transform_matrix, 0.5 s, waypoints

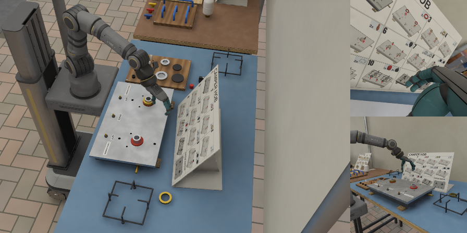R 471 -206 135, 0 0 -100, 82 -58 0, 64, tips 12 1 104, 20 78 106, 6 77 105. Base. Camera 663 -1181 1229, -9 65 -76, 99 17 3
matrix: 0.575 0.818 -0.001 0.471 0.818 -0.575 -0.002 -0.206 -0.002 0.000 -1.000 0.135; gripper: 0.064; thumb: 0.012 0.001 0.104; index: 0.020 0.078 0.106; middle: 0.006 0.077 0.105
base: 0.000 0.000 0.000

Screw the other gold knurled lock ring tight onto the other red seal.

matrix: 0.575 0.818 0.000 0.470 0.818 -0.575 0.002 -0.209 0.001 -0.001 -1.000 0.135; gripper: 0.065; thumb: 0.012 0.000 0.104; middle: 0.005 0.077 0.105
base: -0.032 -0.117 -0.001
